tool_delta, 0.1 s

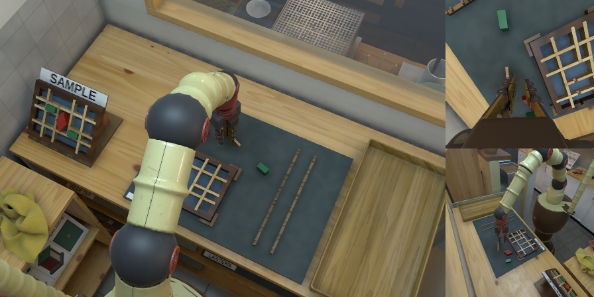R -15 1273 684, 0 100 0, -75 0 -66, 19. Camera 1352, -1 89 45, 100 2 0

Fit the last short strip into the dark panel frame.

R497494511501499502500
